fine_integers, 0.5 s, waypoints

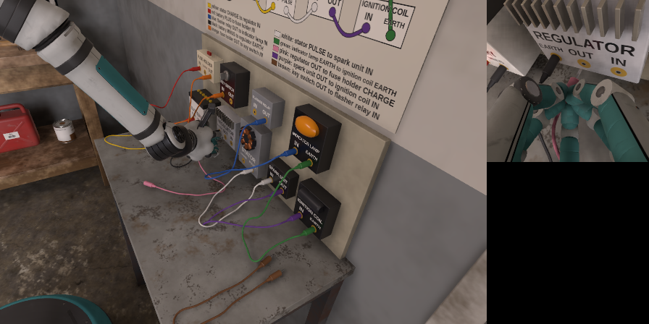R 706 -120 64, 80 34 -49, -32 -44 -84, 7, tips 0 -12 146, 8 -3 144, 7 9 145, -5 10 145, -9 -5 145. Base. Camera 216 -711 553, 59 55 -59, 71 -70 5
70588,-11957,6441,-19946,9422,-8615,673,0,-1152,14593,767,-269,14399,694,897,14532,-470,1022,14534,-939,-455,14516,0,0,0

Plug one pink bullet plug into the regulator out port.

71028,-12183,6594,-19945,9423,-8615,0,0,-408,14187,158,-19,13997,36,115,13948,-17,43,13948,-91,-4,13907,-6,0,0
